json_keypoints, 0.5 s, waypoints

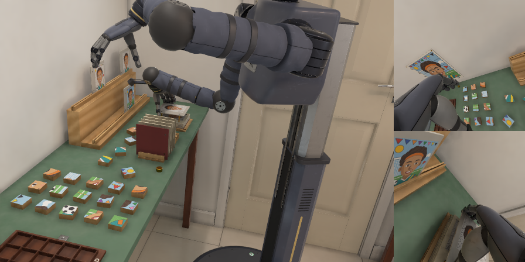R 326 -524 839, -21 2 -98, -34 -94 5, 96, tips 14 -22 117, 21 114 119, 5 109 124, -13 111 119, -28 103 103. L 508 -30 1182, 0 0 -100, -100 0 0, 96, tips 15 12 123, 21 -106 124, 4 -106 125, -13 -107 122, -28 -104 102. Base. Camera 466 1025 1470, -17 -89 -42, -98 15 8
{"right": {"points": [351.1, -526.2, 956.2, 345.8, -469.1, 835.9, 306.1, -577.9, 841.9], "thumb": [14.1, -21.7, 117.5], "index": [21.4, 114.5, 119.2], "middle": [4.8, 108.6, 124.5], "ring": [-12.7, 111.5, 118.9], "little": [-28.1, 103.5, 102.7]}, "left": {"points": [507.8, -29.6, 1302.4, 449.8, -29.5, 1182.4, 565.8, -29.5, 1182.3], "thumb": [15.0, 12.0, 123.1], "index": [21.1, -105.6, 124.2], "middle": [4.0, -106.2, 125.3], "ring": [-12.6, -106.9, 121.5], "little": [-28.2, -104.4, 102.2]}, "base": [0.0, 0.0, 0.000]}

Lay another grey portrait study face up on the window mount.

{"right": {"points": [350.9, -526.2, 945.4, 345.7, -469.1, 825.1, 305.9, -577.9, 831.2], "thumb": [13.1, -17.7, 118.5], "index": [20.9, 109.8, 121.2], "middle": [5.2, 101.9, 125.6], "ring": [-12.5, 105.9, 120.7], "little": [-28.2, 104.4, 102.5]}}
